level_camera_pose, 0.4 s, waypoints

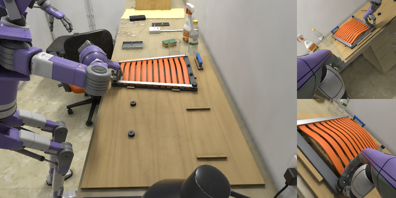R -205 655 1041, 0 100 0, 95 0 31, 12, tips 6 33 122, 23 62 125, 6 58 123, -10 43 55. L -552 495 1362, 0 100 1, -99 -1 14, 96, tips 15 12 123, 21 -106 124, 4 -106 125, -13 -107 122. Base. Camera 1479, -2 61 79, 100 3 0
R449664510500600500595500531012t500500500i500500500m500500500r500500500 L362624590500600501401499514096t500500500i500500500m500500500r500500500 B500500500

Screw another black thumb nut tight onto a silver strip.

R448664511500600500595500531014t500499500i500501500m500501500r500499500 L362624591500600501401500514096
